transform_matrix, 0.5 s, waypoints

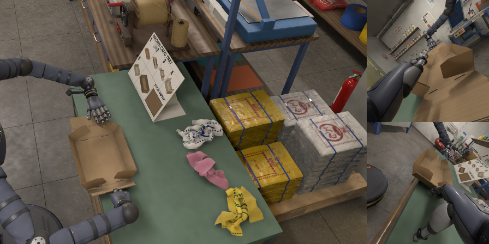R 492 -322 903, -1 14 -99, 2 99 14, 96, tips 15 -13 123, 21 106 124, 4 106 125, -12 107 122, -28 105 102. L 524 179 891, 4 -58 -82, -7 81 -58, 29, tips 55 -104 74, 26 -141 100, 4 -154 102, -18 -145 98, -40 -124 85. Base. Camera 313 -1116 2270, 33 62 -72, 93 -36 11
right matrix: -1.000 0.021 -0.008 0.492 0.020 0.990 0.143 -0.322 0.011 0.143 -0.990 0.903; gripper: 0.096; thumb: 0.015 -0.013 0.123; index: 0.021 0.106 0.124; middle: 0.004 0.106 0.125; ring: -0.012 0.107 0.122; little: -0.028 0.105 0.102
left matrix: -0.997 -0.070 0.042 0.524 -0.082 0.813 -0.576 0.179 0.006 -0.577 -0.816 0.891; gripper: 0.029; thumb: 0.055 -0.104 0.074; index: 0.026 -0.141 0.100; middle: 0.004 -0.154 0.102; ring: -0.018 -0.145 0.098; little: -0.040 -0.124 0.085
base: 0.000 0.000 0.000

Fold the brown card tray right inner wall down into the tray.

right matrix: -1.000 0.022 -0.007 0.491 0.020 0.989 0.143 -0.322 0.010 0.143 -0.990 0.904; thumb: 0.015 -0.012 0.123; index: 0.021 0.107 0.123; middle: 0.004 0.107 0.126; ring: -0.012 0.106 0.122
left matrix: -0.997 -0.071 0.042 0.523 -0.082 0.813 -0.576 0.180 0.006 -0.577 -0.816 0.891; gripper: 0.027; thumb: 0.056 -0.104 0.074; index: 0.026 -0.140 0.100; little: -0.040 -0.124 0.084
